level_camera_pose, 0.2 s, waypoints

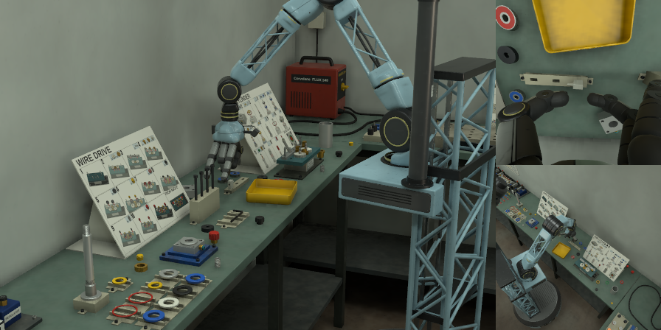R -63 730 2412, 0 100 0, -37 0 -93, 30, tips 0 -28 158, 30 122 159, 0 25 160, -30 124 157. Base. Camera 809, 0 28 96, 100 1 0
R484683853500600500463500407030t500500500i500500500m500500500r500500500 B500500500

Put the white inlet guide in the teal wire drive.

R484683853500600500462500408029t500501501i500504496
